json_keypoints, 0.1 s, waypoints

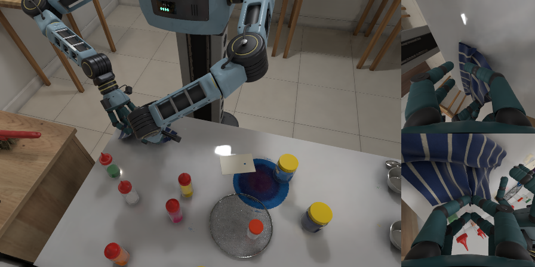R 447 -87 73, 40 50 -77, -13 86 50, 0, tips 19 -3 131, 19 13 130, -19 11 131, -19 -1 131. L 422 4 58, -50 -18 -85, 86 -21 -46, 17, tips 19 0 127, 19 -33 131, -19 -33 131, -19 33 131. Base. Camera 867 312 735, -56 -20 -80, -29 96 -4
{"right": {"points": [399.4, -147.7, 165.2, 448.2, -96.0, 68.1, 445.6, -78.8, 78.0], "thumb": [18.7, -3.0, 130.7], "index": [18.6, 13.0, 130.5], "middle": [-18.6, 11.2, 130.9], "ring": [-18.6, -1.3, 131.1]}, "left": {"points": [481.7, 25.1, 159.4, 437.7, 0.1, 49.0, 405.8, 7.9, 66.2], "thumb": [18.6, 0.5, 127.4], "index": [18.6, -32.8, 131.2], "middle": [-18.6, -33.2, 131.2], "ring": [-18.6, 33.2, 131.3]}, "base": [0.0, 0.0, 0.000]}

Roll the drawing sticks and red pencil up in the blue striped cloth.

{"right": {"points": [400.2, -148.7, 165.3, 449.1, -97.0, 68.2, 446.5, -79.8, 78.1], "thumb": [18.7, 1.0, 129.3], "index": [18.6, 8.1, 128.6], "middle": [-18.6, 5.0, 128.7], "ring": [-18.6, 4.1, 128.0]}, "left": {"points": [480.1, 31.2, 161.4, 437.3, 6.2, 50.5, 404.4, 13.7, 68.0], "thumb": [18.6, 0.4, 127.4], "index": [18.6, -31.7, 131.3], "middle": [-18.6, -33.4, 131.2], "ring": [-18.6, 33.4, 131.3]}, "base": [-0.1, -0.2, 0.000]}
